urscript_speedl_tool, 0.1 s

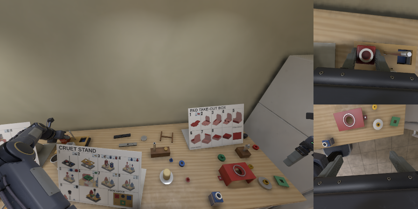R 532 404 200, 0 100 0, 100 0 1, 110. L -656 665 498, -5 88 46, 99 0 11, 40. Base. Camera 743, 0 60 80, 100 0 0

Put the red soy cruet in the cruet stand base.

speedl(in_tool([0.000, 0.000, 0.000, 0.00, 0.00, 0.00]), a=5) # right
rq_move(0) # right
speedl(in_tool([-0.009, -0.001, 0.005, 0.00, 0.00, 0.00]), a=5) # left
rq_move(186) # left
set_base([0.000, 0.000, 0.00])
